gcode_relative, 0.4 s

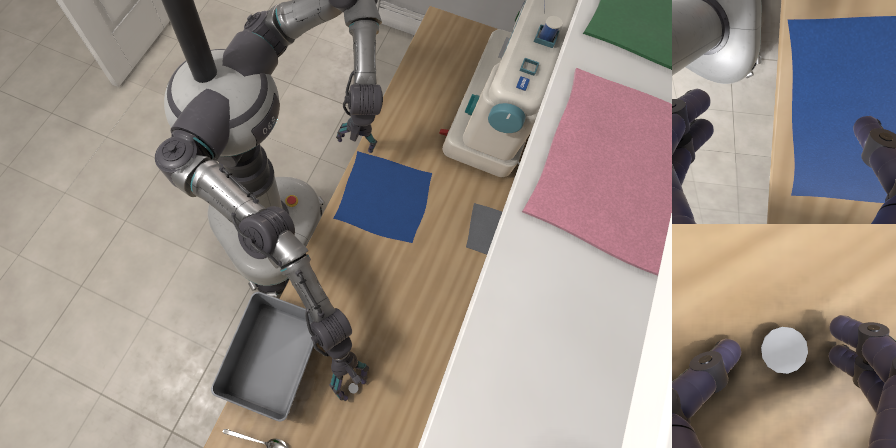R 519 -425 793, 48 -41 -77, -53 -84 12, 40, tips 0 -25 95, 8 26 97, -8 26 97. L 302 73 872, -7 0 -100, 100 0 -7, 64, tips 0 38 96, 8 -38 97, -8 -38 97. Camera 505 -493 1845, -15 34 -93, 91 42 0

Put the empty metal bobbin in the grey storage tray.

T1 G91 G1 X0.8 Y-0.7 Z-2.3 A0.0 B0.0 C0.0 S40.4
T1 M100 (thumb) 0.0 -0.6 1.0
